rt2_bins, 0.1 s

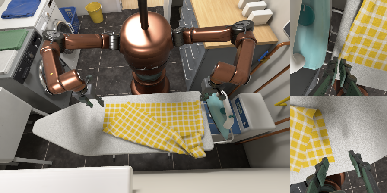R 611 -319 974, 0 1 -100, 1 -100 -1, 58. L 599 329 942, -1 -1 -100, 0 -100 1, 7. Camera 964 22 1730, -45 -5 -89, 3 100 -7

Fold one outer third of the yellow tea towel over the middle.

0 128 128 128 128 128 128 149 128 124 129 128 128 128 187
